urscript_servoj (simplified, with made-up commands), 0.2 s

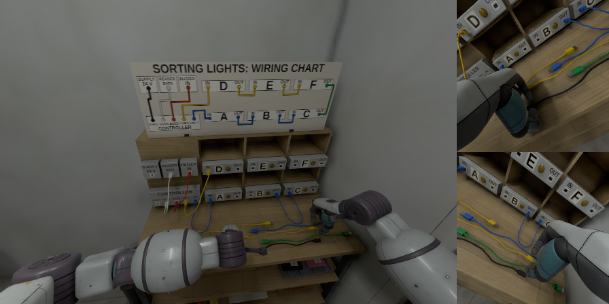R joints 22 45 -6 115 40 -76 16, 623 -374 93, 0 0 -100, 99 12 0, 16, tips 21 32 153, 23 84 155, 9 54 93. L joints 62 31 -82 117 14 -91 87, 567 -16 6, 2 0 -100, -99 -11 -2, 11, tips 24 -37 133, 26 -81 135, 9 -55 93. Torso joints 539. Base. Head 0 29. Camera 157 0 695, 88 0 -48, 0 -100 0
right: servoj([0.3865, 0.7881, -0.0965, 2.0130, 0.7005, -1.3319, 0.2729])
right: rq_move(221)
right: set_thumb([0.021, 0.032, 0.153])
right: set_index([0.023, 0.084, 0.155])
right: set_middle([0.009, 0.054, 0.093])
left: servoj([1.0873, 0.5367, -1.4251, 2.0344, 0.2496, -1.5945, 1.5177])
left: rq_move(232)
left: set_thumb([0.024, -0.037, 0.133])
left: set_index([0.026, -0.081, 0.135])
left: set_middle([0.009, -0.055, 0.093])
set_torso([0.539])
set_base([0.000, 0.000, 0.0000])
set_head([-0.0012, 0.5007])

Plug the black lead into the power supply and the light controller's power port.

right: rq_move(220)
left: servoj([1.0833, 0.5386, -1.4263, 2.0303, 0.2447, -1.5876, 1.5179])
set_base([0.000, 0.000, 0.0002])
